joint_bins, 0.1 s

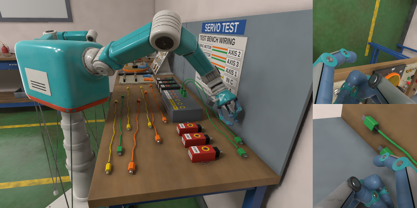R joints 39 119 -78 99 67 -62 -13, 209 -801 921, -18 -65 -74, 86 26 -44, 0, tips 0 26 79, 25 0 123, 0 25 123, 15 0 92. L joints 85 71 -68 115 69 -107 -22, 484 359 1030, 32 47 -82, -25 88 41, 0, tips 0 -26 79, 25 0 123, 0 -25 124, 15 0 92. Torso joints 404. Base. Camera -492 -868 1256, 78 49 -39, 54 -84 0

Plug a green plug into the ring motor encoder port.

128 127 128 127 127 129 128 0 128 128 128 128 128 128 128 128 128 128 128 128 128 128 128 128 128 128 128 0 128 128 128 128 128 128 128 128 128 128 128 128 128 128 128 128
